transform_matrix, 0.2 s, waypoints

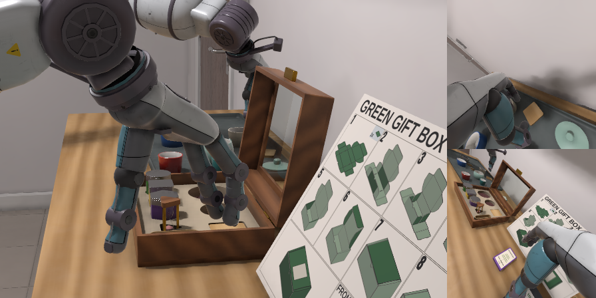R 647 -565 164, 0 0 -100, 85 53 0, 119, tips 21 -14 152, 30 130 154, 6 130 155. L 929 237 101, 0 -1 -100, -51 -86 0, 35, tips 23 -20 141, 23 -96 142, 9 -54 93. Base. Camera 582 -1235 423, 17 95 -26, 98 -17 1
right matrix: -0.529 0.849 -0.004 0.647 0.849 0.529 -0.002 -0.565 0.000 -0.004 -1.000 0.164; gripper: 0.119; thumb: 0.021 -0.014 0.152; index: 0.030 0.130 0.154; middle: 0.006 0.130 0.155
left matrix: 0.858 -0.514 0.005 0.929 -0.514 -0.858 -0.005 0.237 0.007 0.002 -1.000 0.101; gripper: 0.035; thumb: 0.023 -0.020 0.141; index: 0.023 -0.096 0.142; middle: 0.009 -0.054 0.093
base: 0.000 0.000 0.000

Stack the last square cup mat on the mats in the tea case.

right matrix: -0.529 0.849 -0.003 0.647 0.849 0.529 -0.002 -0.565 0.000 -0.004 -1.000 0.165; thumb: 0.021 -0.013 0.152
left matrix: 0.920 -0.393 0.001 0.943 -0.393 -0.920 0.002 0.250 0.000 -0.002 -1.000 0.092
